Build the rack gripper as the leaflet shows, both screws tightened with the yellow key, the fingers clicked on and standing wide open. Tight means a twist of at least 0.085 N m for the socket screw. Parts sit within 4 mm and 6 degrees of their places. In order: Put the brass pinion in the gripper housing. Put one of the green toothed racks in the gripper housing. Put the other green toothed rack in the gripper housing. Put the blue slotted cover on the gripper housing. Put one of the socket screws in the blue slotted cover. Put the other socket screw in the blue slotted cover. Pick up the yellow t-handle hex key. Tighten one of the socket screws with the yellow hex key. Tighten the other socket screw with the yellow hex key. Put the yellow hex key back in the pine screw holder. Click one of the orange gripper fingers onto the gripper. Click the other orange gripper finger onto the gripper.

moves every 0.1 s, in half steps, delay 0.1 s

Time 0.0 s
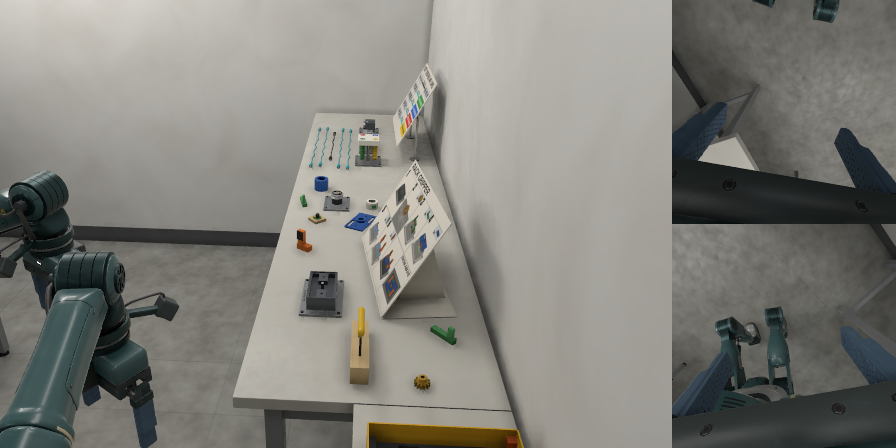C527 R437645388500600500580500440110e439611317 L398643442501600499419501559110e332622452

hold
R500496500 L500496500
R500488500e500488500 L500488500e500488500
R500476500e500474500 L500476500e499474502
R500464500e500462500 L500464500e499464502
R500456500e500458500 L500456500e501458498
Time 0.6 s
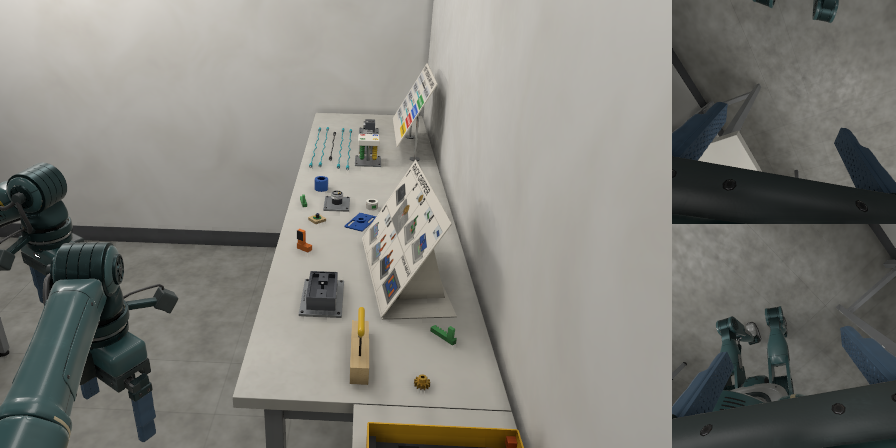C527 R437641388500600500580500440110e439608317 L398639442501600499419501559110e332619452

R500446500e496454502 L500446500e502454494
R500452500e499456502 L500450500e502456497
R500456500e500458500 L500456500e501456498
R500458500e500458500 L500460500e500458500
R500458500e500458500 L500458500e500458500
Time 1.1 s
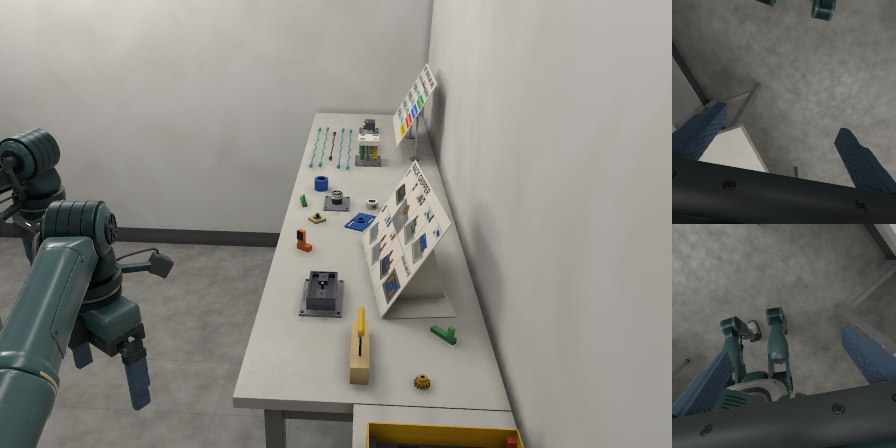C527 R437628388500600500580500440110e439596317 L398625442501600499419501559110e333607451

R500458500e500458500 L500458500e500458500
R500460500e500458500 L500460500e500458500
R500460500e500460500 L501460498e500460500
R500460500e500460500 L500460500e500460500
R500462500e500460500 L500462500e499460502
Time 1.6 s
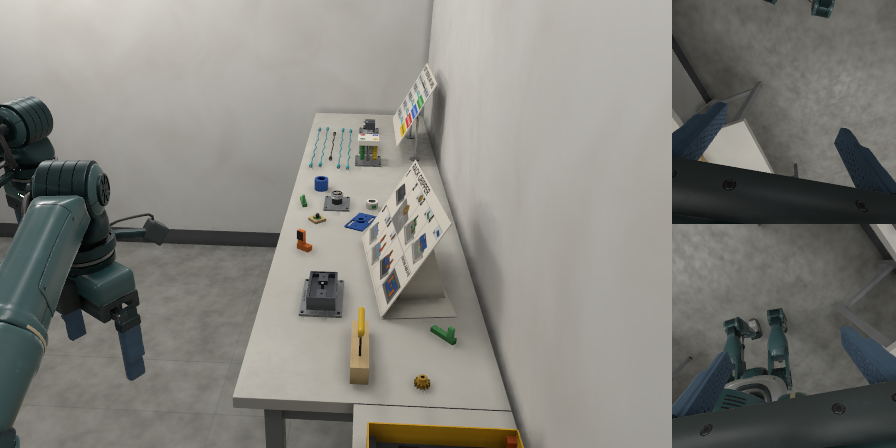C527 R437616388500600500580500440110e439585317 L398614442501600499419501559110e333596451

R500462500e501460498 L500462500e499460502
R500460500e501460498 L500460500e500460500
R500460500e500460500 L500460500e500460500
R500464500e501462498 L500464500e499462502
R500472500e504464498 L500472500e498464506
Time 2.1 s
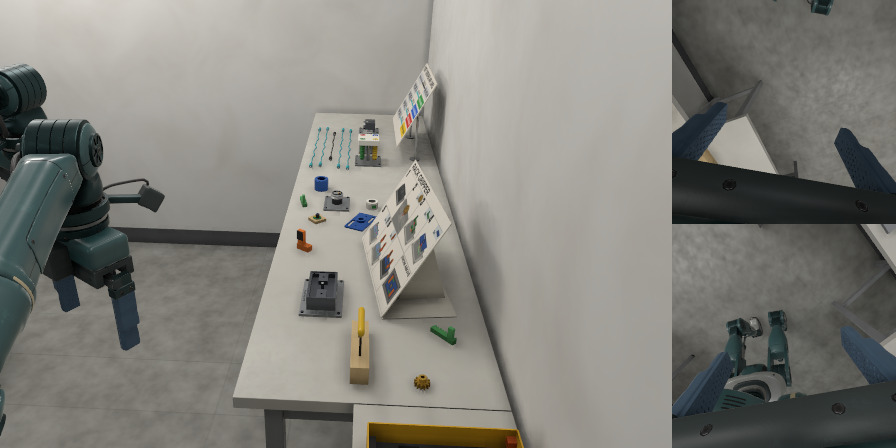C527 R437606388500600500580500440110e439574317 L398603442501600499419501559110e333585451

R500484500e504476498 L500484500e498476506
hold
hold
hold
hold
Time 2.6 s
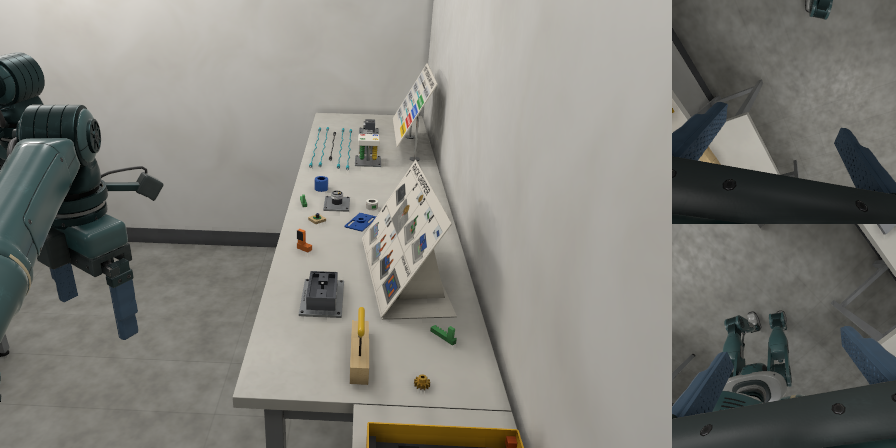C527 R437603388500600500580500440110e439569317 L398600442501600499419501559110e332580452

hold
L500498500
B502501499
B504504498
B506506496
B509508495
B512510494
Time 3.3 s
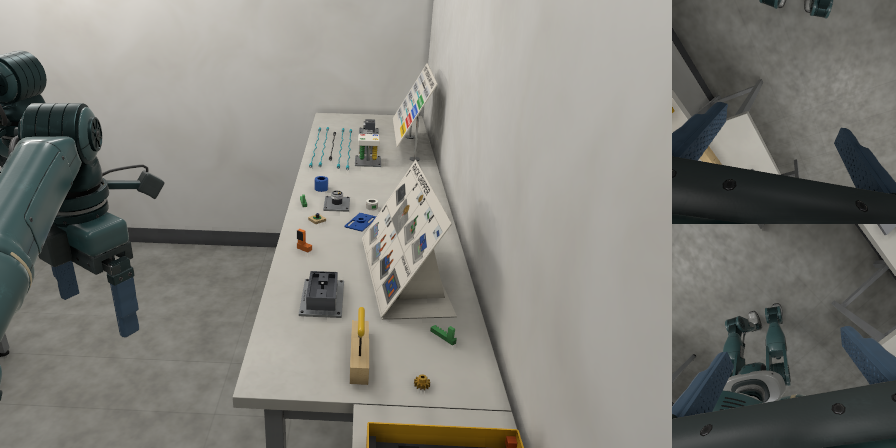C527 R437603389500600500579500439110e439569318 L398600443501600499420501560110e333580454

B514512493
B515513492
B518515490
B520517489
B522519488
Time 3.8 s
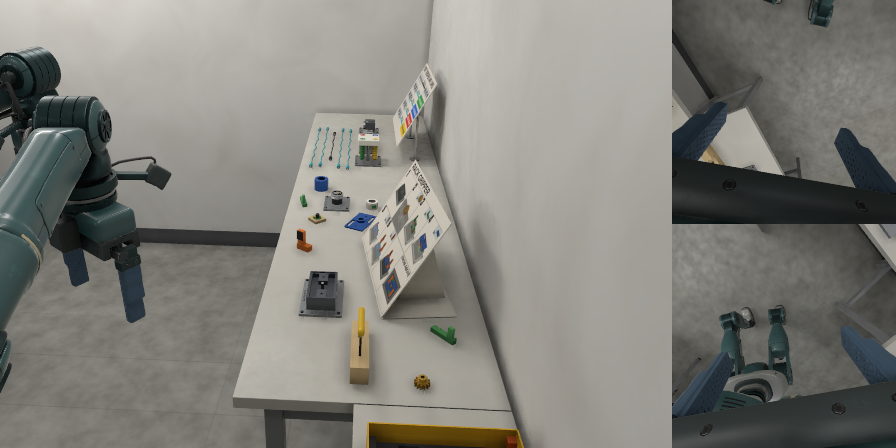C527 R437603396500600500578500437110e437569325 L400600452501600500422501562110e335580465

B524521487
B526523486
B528524485
B530526484
B533527483
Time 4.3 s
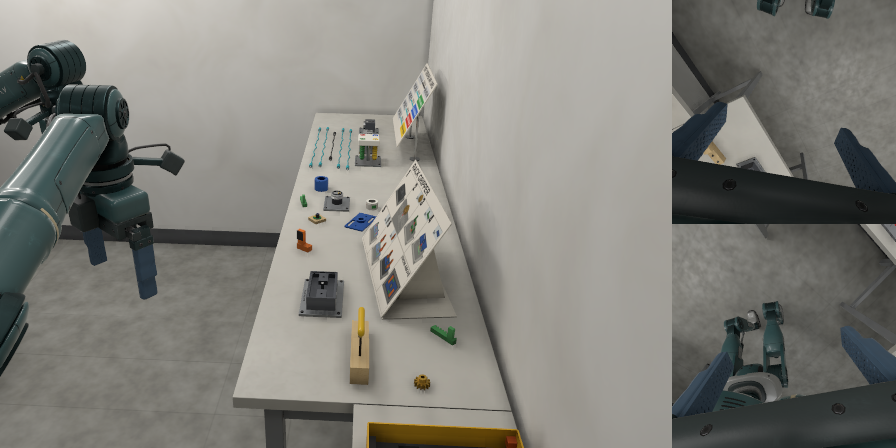C527 R438603409500600500574500433110e434569338 L404600466501600499425501566110e339580483

B534529482
B535530481
B537531480
B538532479
B540534479
